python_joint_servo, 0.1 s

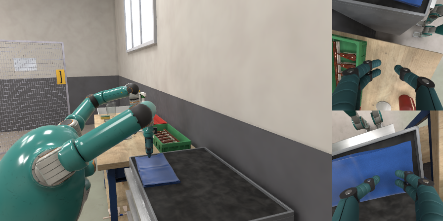R joints 137 30 -91 83 118 -81 1, 456 84 1021, 2 2 -100, 23 97 3, 32, tips 0 -25 146, 12 24 146, -12 24 147. L joints 121 95 -75 107 -71 99 -131, 452 345 1090, 10 1 -99, -98 -15 -10, 28, tips 0 23 145, 12 -22 146, -12 -22 147. Torso joints 423. Camera 203 -1064 1469, 28 94 -19, 96 -29 -2
right.servo_j([2.386, 0.527, -1.585, 1.442, 2.053, -1.412, 0.013])
right.gripper.move(0.032)
right.move_thumb(0.000, -0.025, 0.146)
right.move_index(0.012, 0.024, 0.146)
right.move_middle(-0.012, 0.024, 0.147)
left.servo_j([2.121, 1.663, -1.312, 1.864, -1.237, 1.736, -2.281])
left.gripper.move(0.028)
left.move_thumb(0.000, 0.023, 0.145)
left.move_index(0.012, -0.022, 0.146)
left.move_middle(-0.012, -0.022, 0.147)
torso.move(0.423)

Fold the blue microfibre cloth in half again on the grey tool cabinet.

right.servo_j([2.356, 0.415, -1.560, 1.282, 2.049, -1.453, -0.183])
right.move_thumb(0.000, -0.024, 0.146)
left.servo_j([2.105, 1.679, -1.318, 1.793, -1.250, 1.754, -2.345])
left.move_middle(-0.012, -0.022, 0.146)
torso.move(0.424)
